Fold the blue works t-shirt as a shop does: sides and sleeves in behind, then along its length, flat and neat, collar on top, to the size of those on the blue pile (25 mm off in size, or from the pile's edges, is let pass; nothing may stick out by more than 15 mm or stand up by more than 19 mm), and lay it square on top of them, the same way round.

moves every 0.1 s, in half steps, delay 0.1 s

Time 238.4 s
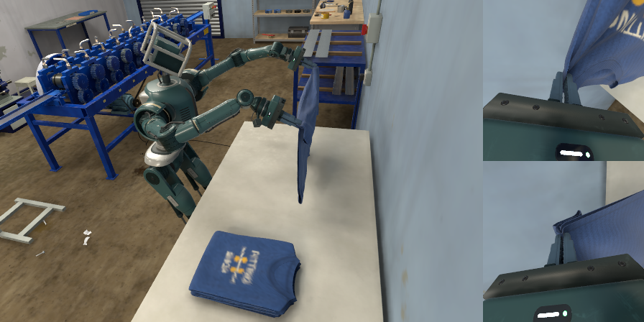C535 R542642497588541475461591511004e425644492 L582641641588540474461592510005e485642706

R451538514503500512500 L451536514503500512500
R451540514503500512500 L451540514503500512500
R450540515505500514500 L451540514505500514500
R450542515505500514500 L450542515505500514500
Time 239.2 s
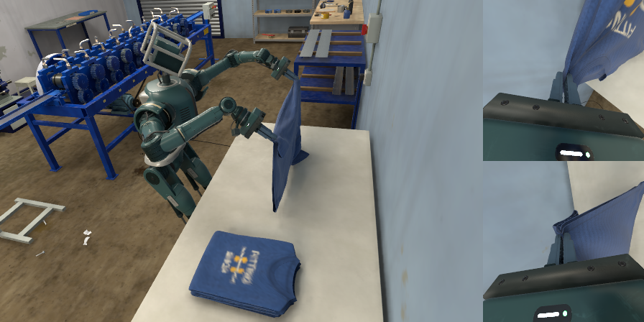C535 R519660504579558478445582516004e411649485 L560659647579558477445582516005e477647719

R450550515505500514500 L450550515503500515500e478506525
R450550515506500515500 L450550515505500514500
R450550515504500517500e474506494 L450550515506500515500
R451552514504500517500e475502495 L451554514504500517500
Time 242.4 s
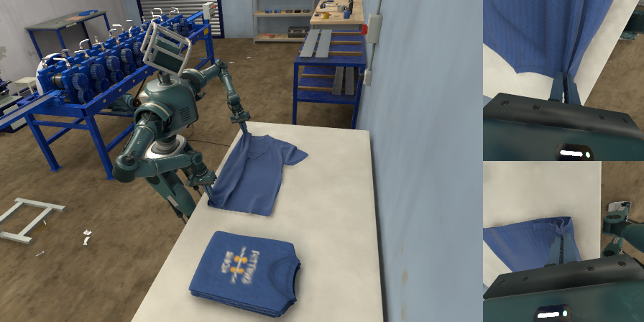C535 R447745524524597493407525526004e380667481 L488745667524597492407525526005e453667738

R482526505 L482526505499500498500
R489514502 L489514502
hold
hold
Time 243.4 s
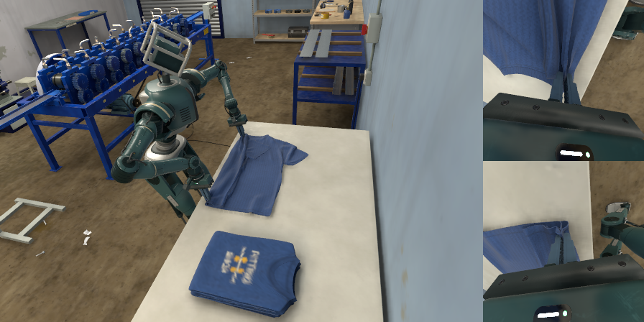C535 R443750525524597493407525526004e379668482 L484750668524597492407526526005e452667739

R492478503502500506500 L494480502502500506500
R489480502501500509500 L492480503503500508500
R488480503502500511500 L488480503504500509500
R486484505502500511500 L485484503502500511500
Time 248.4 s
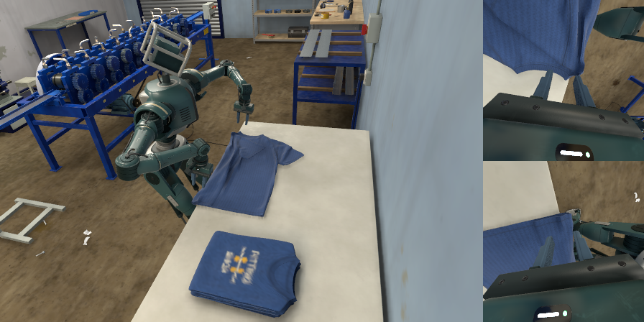C535 R435729526481598505405481526038e383665481 L486726664485599504405484528041e465664732

R545484484498500494500e526492499 L557490456499500491500e545492462
R549484483498500494504 L557492456497500492500
R546488483498500494500 L556494457497500492500
R548490482498500494500 L554496458498500494500
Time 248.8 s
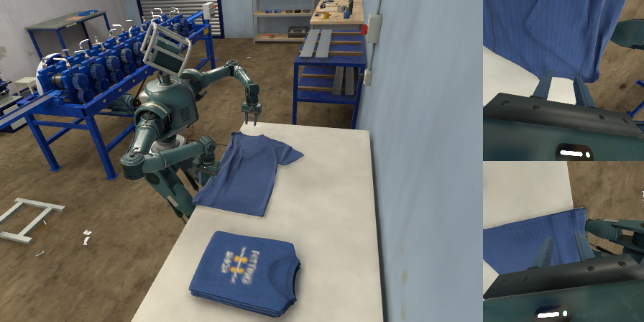C535 R445725522486599504405485527042e388664481 L499724654490599502404490528041e475663723

R548492485498500494500 L552500460499500496500
R546496486498500494500 L551502461499500496503
R543500485498500494500 L551502461498500494500
R541502486498500494500 L550502459
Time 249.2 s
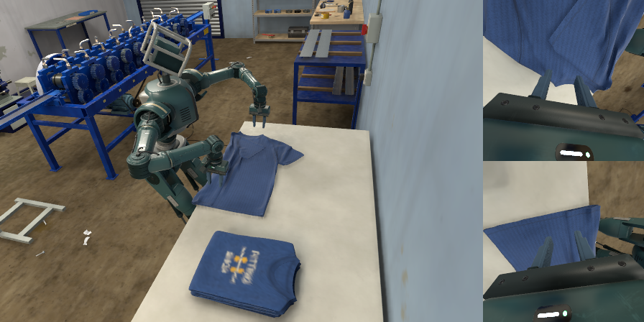C535 R456724519490599503404490527042e394664481 L510724645493600502404493528044e483663714

R540502487 L548504460498500497500
R539504486498500497503 L547504463499500496500
R539506486498500494500 L547504463499500496500
R540506487 L545506462499500496500
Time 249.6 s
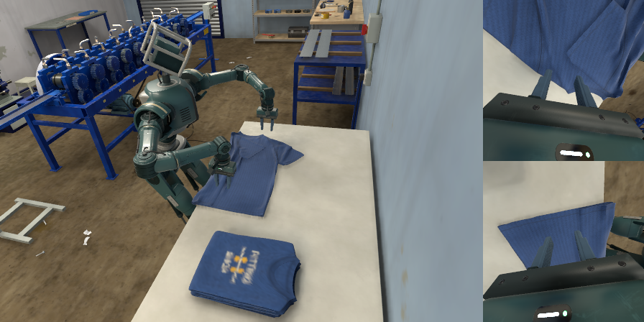C535 R465724516493600502404493527045e400664482 L521725637496600501404496528044e489664704

R538508489499500496500 L543508464e518496456
R535510488e522498504 L543508464498500497500
R534510489498500497500 L541508465
R534510489498500497500 L538510467499500496500
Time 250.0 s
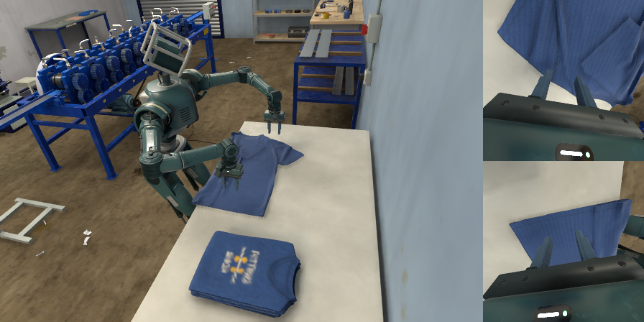C535 R473726513496600501404496527045e405665483 L531727629498600500404498528044e493663694

R532512490499500496500 L536512468
R529510490499500496500 L535510469
R528512491 L531510471499500498500
R526512492499500498500 L528510474
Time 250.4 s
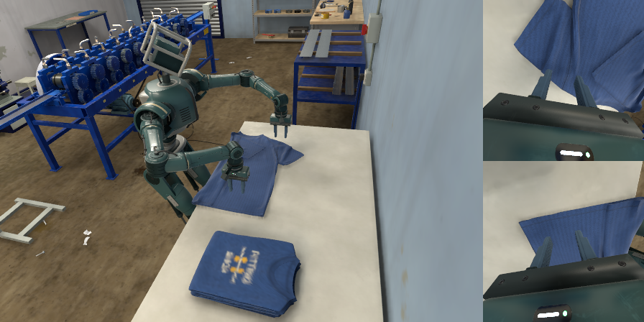C535 R480729511498600501404498527045e410666484 L539729622499600500404499528044e496665683

R523510491498500497500 L526510478
R520510494 L523510480
R512506497 L514506488
L505502497499500498500
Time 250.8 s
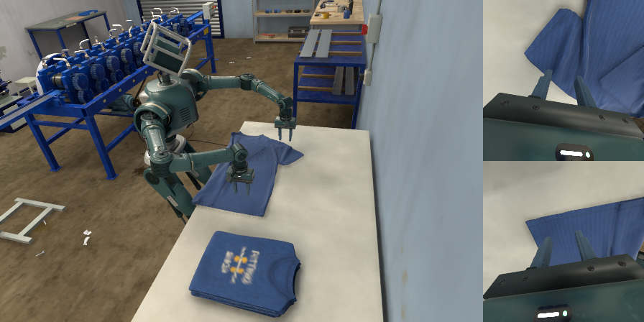C535 R484731510500600500404500527045e414667485 L544731617499600500404499528044e497667675

hold
hold
B501500500
B510500500
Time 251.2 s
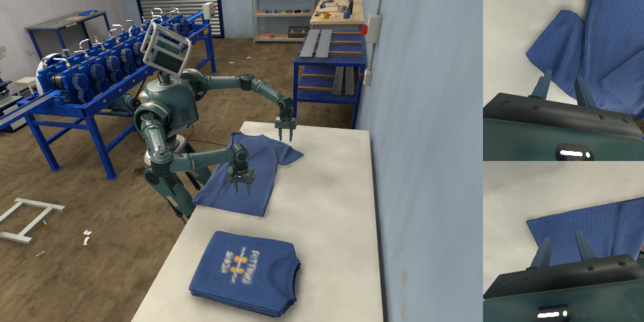C535 R485731509500600500404500527045e414667485 L544731617500600499404500528044e497667675

B525500500
B537500500
B541500500
R500502500 B535500500
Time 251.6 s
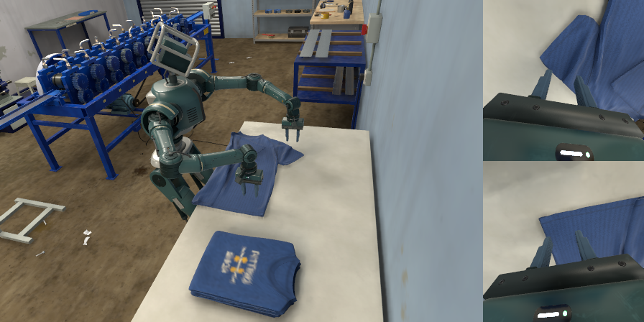C535 R496731506500600500404500527045e423667483 L555731614500600499404500528044e506667672

B519500500
hold
hold
hold
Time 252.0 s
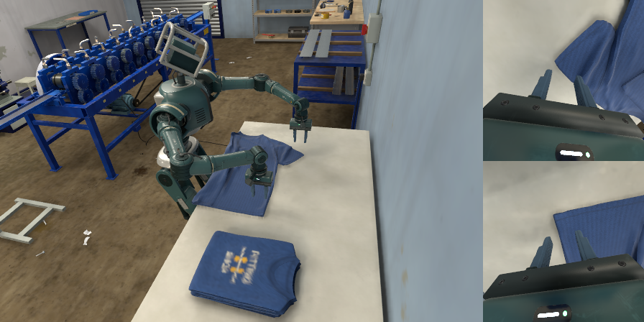C535 R503731504500600500404500527045e432667480 L562731612500600499404500528044e515667669

hold
hold
hold
R500508500 L500508500
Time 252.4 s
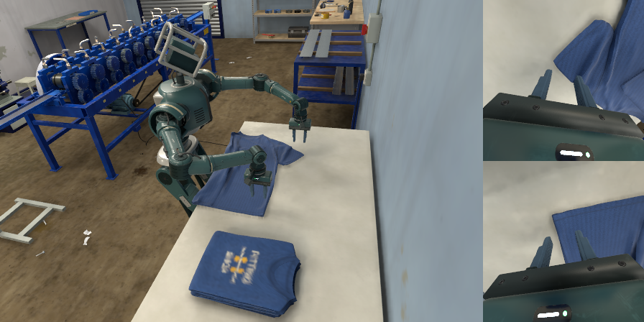C535 R502731504500600500404500527045e432667480 L562731612500600499404500528044e515667670

R499520498 L500518500
R497528499 L498526501
R497530499 L498528501
R497532499 L498532501
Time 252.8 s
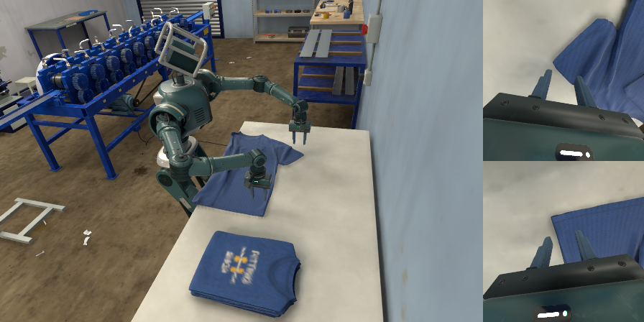C535 R502736504500600500404500527045e432668480 L562735612500600499404500528044e515669669

R497536499 L498536501500500500503
R497536499 L498536501
R494538499 L498536501
R497538499 L498536501
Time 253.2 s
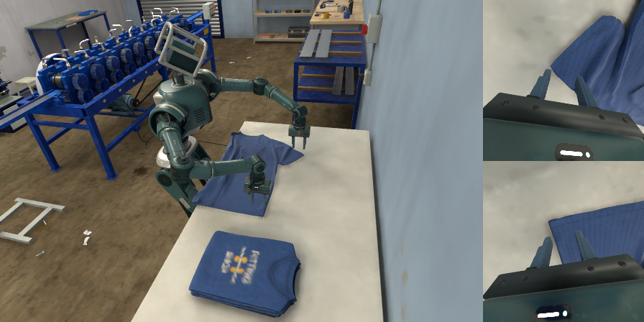C535 R501744504500600500404500527045e432671481 L562743612500600499404500528047e514672669

R497536499 L499536503
R497532499 L499534503
R497532499 L499530503
R497526499 L498524501
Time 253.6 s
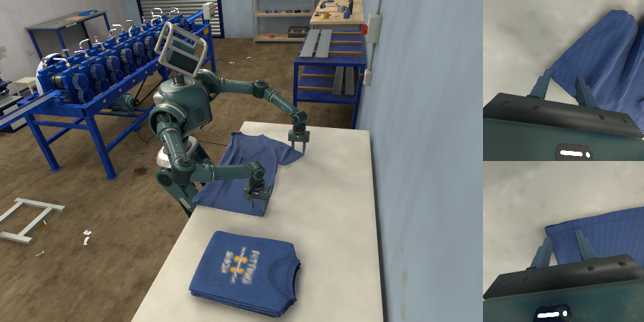C535 R501751504500600500404500527045e432674481 L562751613500600499404500527047e514676668

R497522499 L498520501
R499512498 L500512500
L500504500500500500497
hold
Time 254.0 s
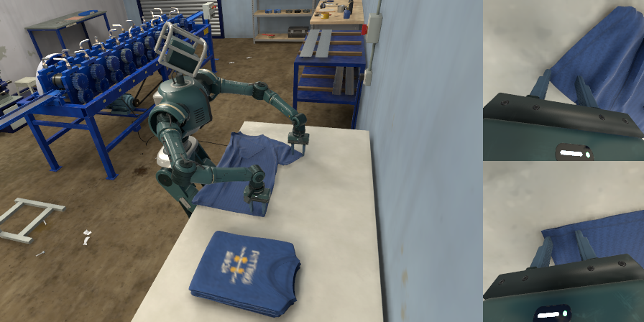C535 R500755504500600500404500527045e433675482 L561754613500600499404500527047e513678667

hold
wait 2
R499504498500500500495 L500504500500500500496
hold
hold
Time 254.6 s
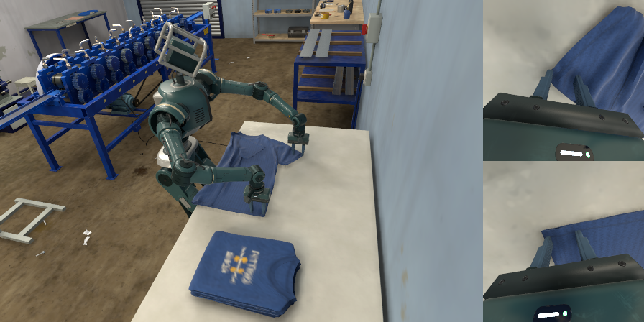C535 R500755504500600500404500527045e433675482 L561754613500600499404500527040e513678667

hold
R500504500498500501494 L500504500500500500493
hold
R500504500501500502500
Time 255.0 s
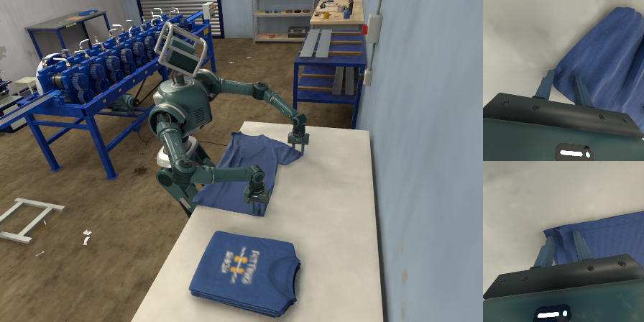C535 R501755504500600499404500527034e433675482 L561754613500600499404500527033e513678667

hold
R500504500500500500495 L500504500500500500496
hold
hold
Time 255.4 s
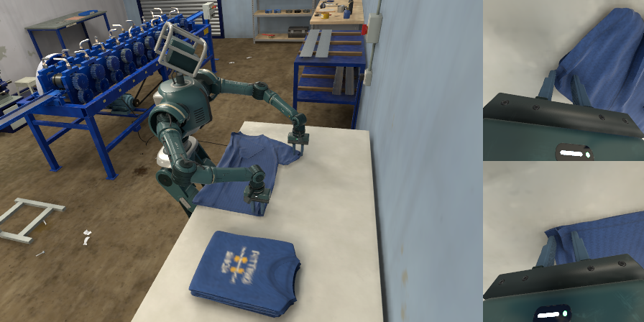C535 R501755504500600500404500527030e433675482 L561754613500600499404500527030e513678667

hold
R499506498500500500494 L502504499500500500493
hold
L500504500
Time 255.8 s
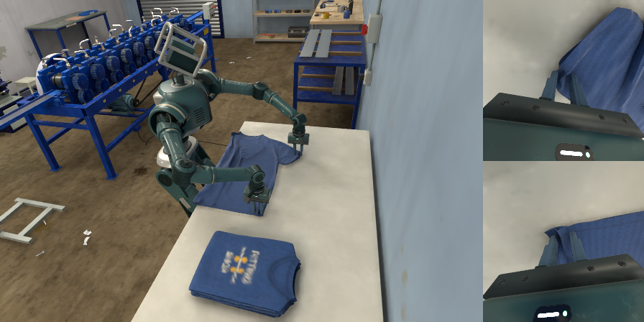C535 R501755504500600500404501527024e433675482 L561754613500600499404500528023e513678667

hold
R500506500501500502494 L500504500500500500496
hold
hold
hold
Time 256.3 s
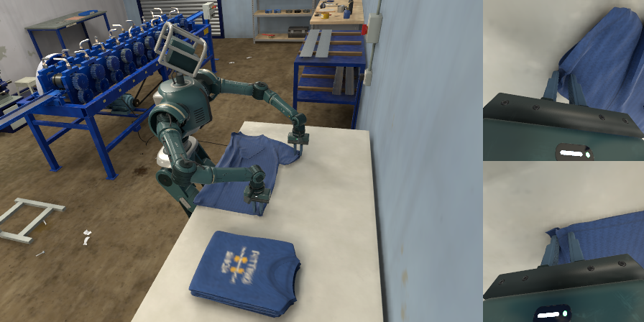C535 R501755504500600500404500527019e433675482 L561754613500600499404501528019e513678667

R497506499498500501495 L500504500500500500494
hold
R500506500500500500500
hold
R499506498500500500495 L500504500500500500496
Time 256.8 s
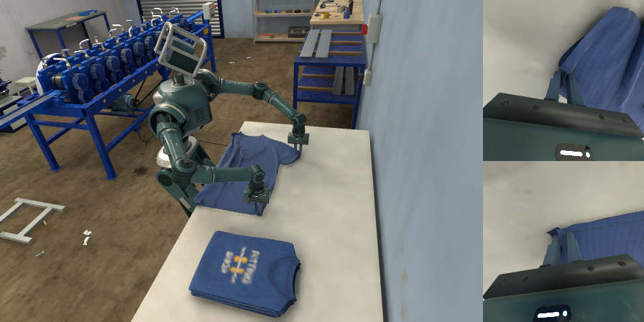C535 R501755504500600500404500527014e433675482 L561754613500600499404501528014e513678667

hold
R500506500
hold
R500506500500500500497 L500504500501500502496
hold
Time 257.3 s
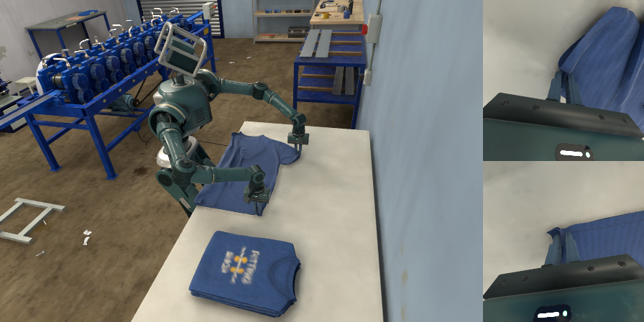C535 R500755504500600500404500527010e433675482 L561754613501600499404501528010e513678667

L502504499500500500503
hold
L500504500500500500495
hold
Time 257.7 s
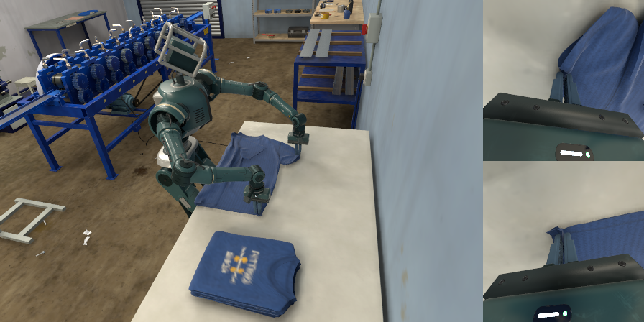C535 R500755504500600500404500527005e433675482 L561754613500600499404501528005e513678667

hold
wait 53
R502500499 L504498499499500498500
R503494498 L509490499499500496500
R506488498 L512482497497500492500
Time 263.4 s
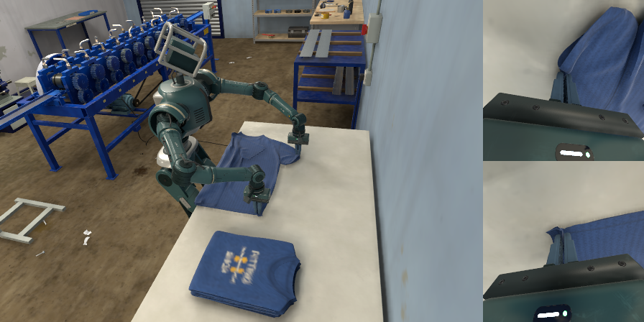C535 R500754504500600500404500527005e433675482 L561754613501600499404501528003e513678667

R508484497 L511480495496500491500
R509484499 L514482495498500489500
R511488498 L518486495498500489500
R514492495 L521490495495500486500
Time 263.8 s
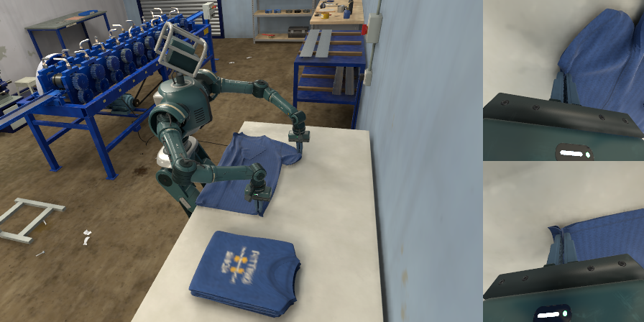C535 R502752503500600500404500527005e433674482 L564750612507600497404508528003e514676669

R518494495 L524492496494500485500
R520494494 L527494494494500485500
R522496493 L529494493496498483500
R524498493 L529496493496498483500
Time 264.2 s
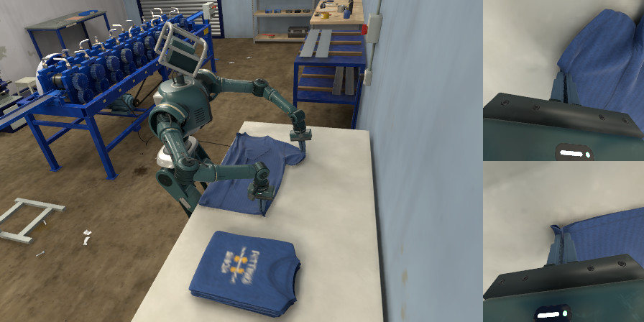C535 R506750502500600500404500527005e436674483 L569748611518598493406519527003e514675670

R524498493 L527498494496500483500
R522498493 L528500495496500483500
R522500493 L527500494496500483500
R522500493 L524500493494500485500
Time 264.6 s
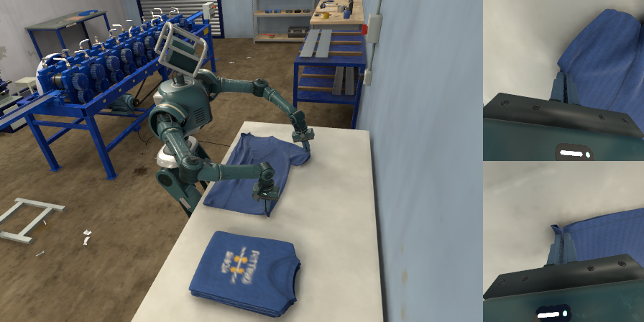C535 R511750501500600500404500527005e440675485 L575747609530595491409531526003e514675670

R520500494 L523500494495500486500
R517500493 L522500497497500488500
R515500494 L519500496497500488500
R514500495 L517500496497500488500
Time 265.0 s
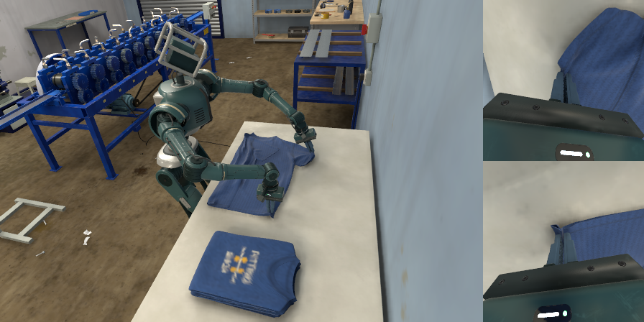C535 R515750499500600500404500527005e443675486 L581747608540591488412541525003e514676670

R511500498 L515500497497500492500
R506500498
L502500499499500498500
hold
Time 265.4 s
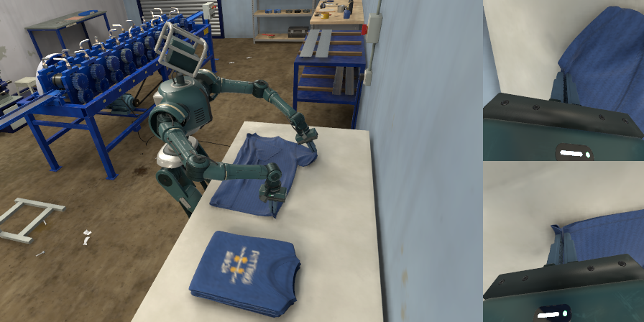C535 R517750498500600500404500527005e445676488 L584747608545588486415547524003e514677670

hold
hold
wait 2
Re498512501
Re494524502
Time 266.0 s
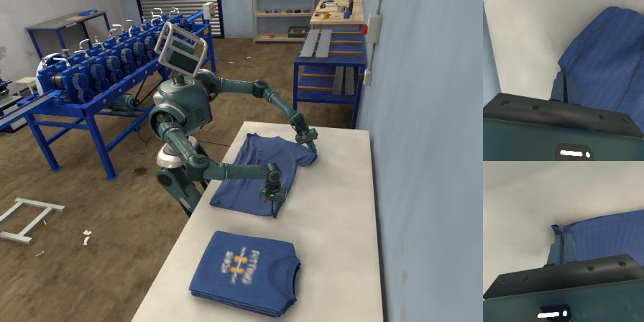C535 R517749498500600500404500527005e445675488 L584747607545588486415547524003e514677670

Re493536505
Re495538506
Re494540509
R502500499e495540511
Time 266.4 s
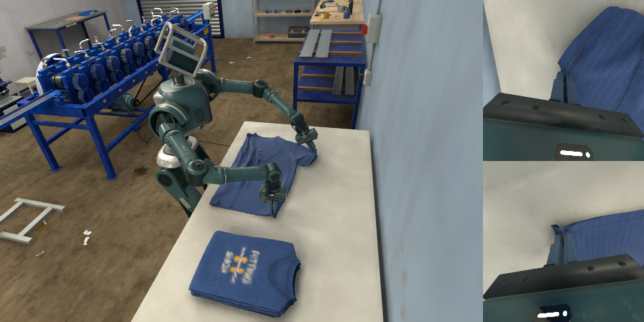C535 R517749499500600500404500527005e444682488 L584747607545588486415547524003e514677670

Re496540512
Re496540515
Re497540517
Re498538518
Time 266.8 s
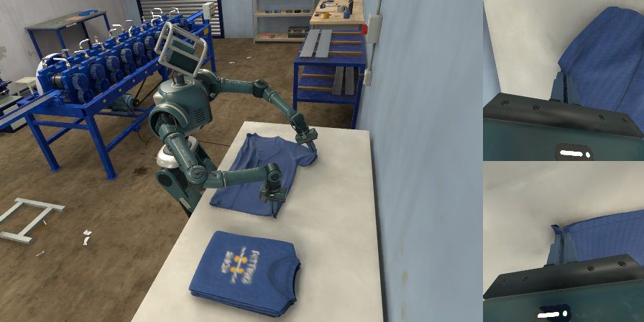C535 R517749498500600500404500528005e443691491 L584747607545588486415547524003e514677670

Re500540522
Re500540524
R500500500e502536525
Re504534527
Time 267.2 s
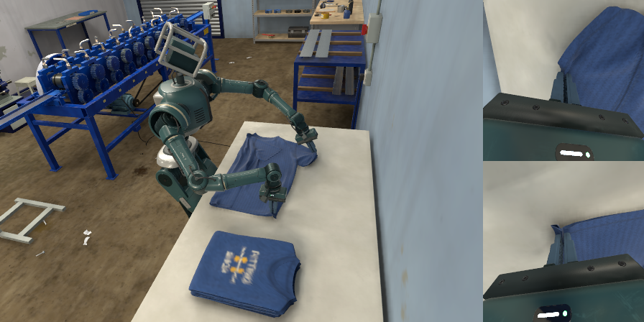C535 R517750498500600500404500528005e442700496 L584747607545588486415547524003e514677670

R500498500499498498500 L498490501501500502500
R498496501497500495500 L497476502501500504500
R497494499497500492500 L494468502502500506500
R497492499498500494500 L489466502503500508500
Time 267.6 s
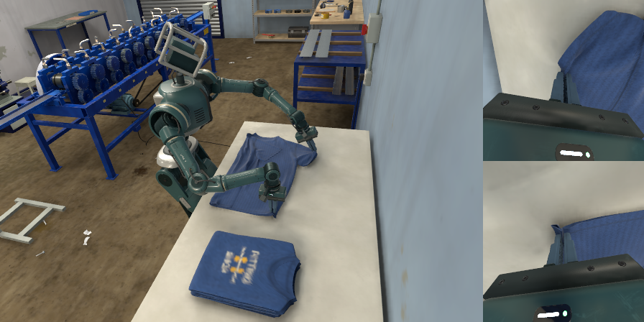C535 R517749499502600499404503527005e442704499 L583744608543589486414545524003e514675671

R498492501498500494500 L488464503503500508500
R497492502497500492500 L485462506503500508500
R494492502497500492500 L480458506504500509500
R494492502499500491500 L477458506502500511500
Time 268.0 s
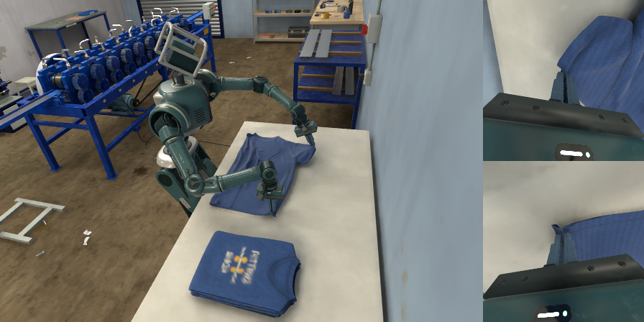C535 R516747499508600497404508527005e438705497 L580736609538592488412539525003e514671673

R494492502498500489500 L474458508502500511500
R494492502498500489500 L471460510504500509500
R493492500496500491500 L466460511504500509500
R493492500496500491500 L462462511502500511500
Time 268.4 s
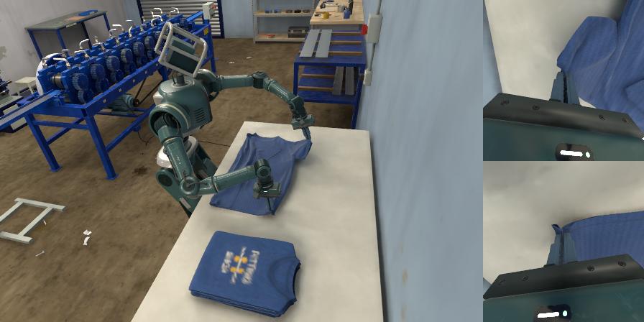C535 R515745499515599495405516527005e434706495 L574727610531595490409532526003e514666676

R491492504498500489500 L457464512502500511500
R489492502498500489500 L456466513503500508500
R489494502497500488500 L451470514503500508500e494478526
R489494502497500488500 L448474516503500508500e491480530
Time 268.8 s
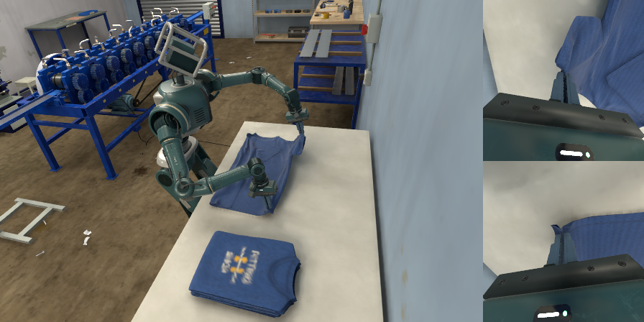C535 R513743500523597493407524526005e428706493 L564719613525596492407526527003e513661681

R488496503497500488500 L444478517502498506500e489482534
R488496503497500488500 L442484518501500504500
R486496505497500488500 L441486516501500504500
R486498505497500488500 L439492517
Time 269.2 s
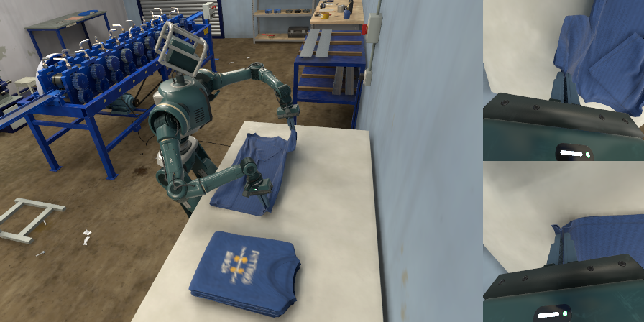C535 R510742500533594490410534525005e421706491 L551714617522597493406523527003e511657689

R488498503497500488500 L439498517
R488500503497500488500 L439504517
R486502505498500489500 L439508517500500500500
R485502503497500488500 L442514518499500498500
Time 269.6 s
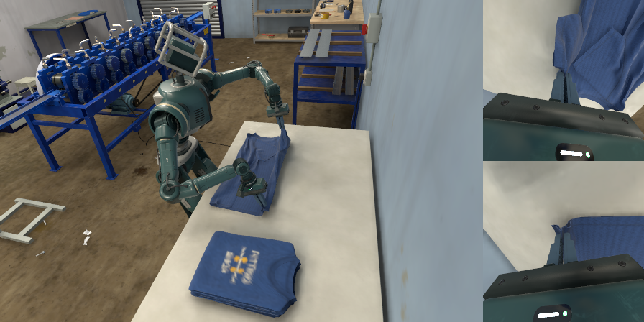C535 R507742501541590488413543525005e414706489 L538714621521597493406523527003e508657696

R486502505497500488500 L444520517498500497500
R486504505497500488500 L444524517499500496500
R488506503497500488500 L447528514498500494500
R488506501496500491500 L450530512498500494500e490508517
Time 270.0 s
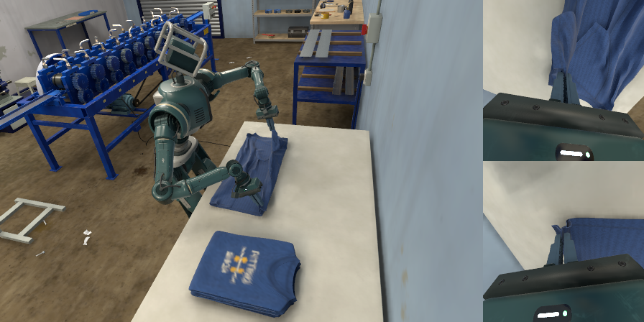C535 R504743502550586486418552523005e406705488 L525718624525597492407526526003e505659702

R489506502496500491500 L453534513498500494500e492510513
R491506504498500489500 L459536514497500492500e491518516
R492504503497500488500e482492502 L462540511497500492500e493520512
R491508504498500489500e475496502 L465542509499500491500
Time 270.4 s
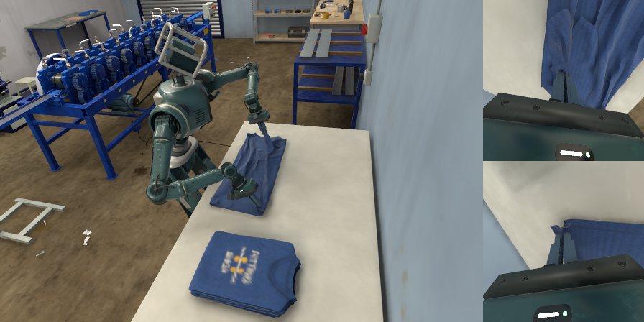C535 R502744503556581484422559522005e401704488 L515726627531595490409532526003e503662706

R491510501498500489500 L470542509499500491500
R493508500496500491500 L471542507496500491500
R494506502497500492500 L476540507496500491500
R494506502497500492500e481510511 L482538505497500492500
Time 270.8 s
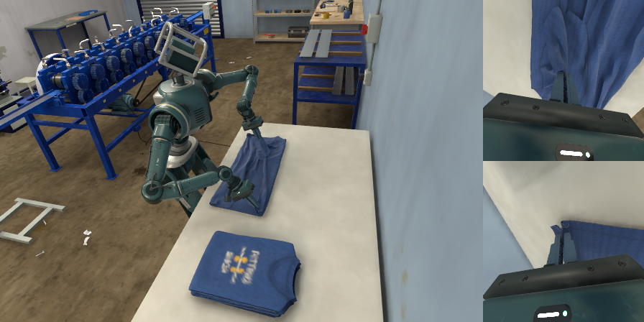C535 R500746503562576482427565520005e395704488 L509735629537592488411539525003e502667707

R494508502497500492500e479514512 L483538504497500492500
R495508503498500494500 L486536505499500491500
R497506502498500494500 L491532504499500491500
R497506499498500494500 L492530503498502494500
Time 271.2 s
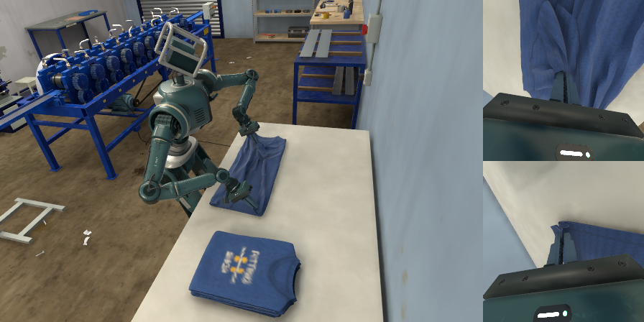C535 R499747504566573481430569519005e392705490 L506743630543589487414545524003e501674707

R498504501499500496500 L496518501
R500500500 L499506498499500498500
hold
L500500500
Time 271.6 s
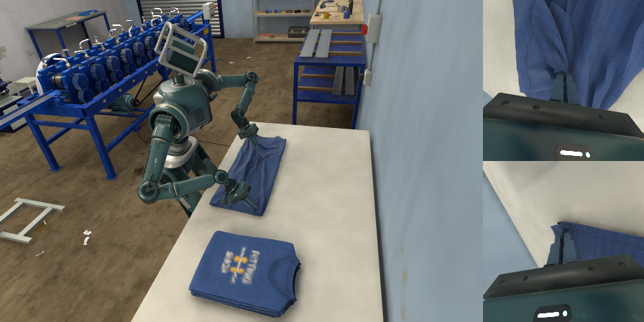C535 R499748504568571480432571519005e390706491 L505747630545588486415547524003e501677706

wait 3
R503498498500500500510 L504498499500500500512
R506494498500500500520 L509496499500500500522
R509492499 L511494498
R507492500500500500515 L509494496500500500517
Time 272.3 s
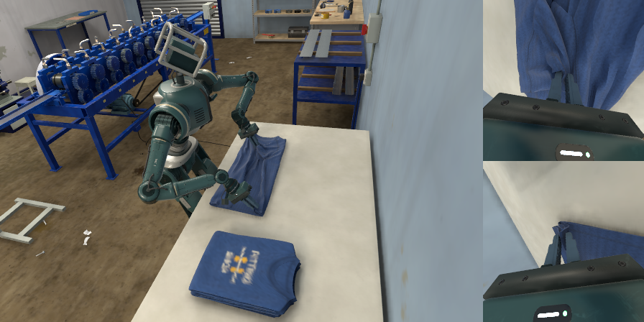C535 R500747503568571480432571519015e391706491 L506746630545588486415547524013e501677706

R506494498 L508496497
R503496498 L506496498
R502498499
L500500500
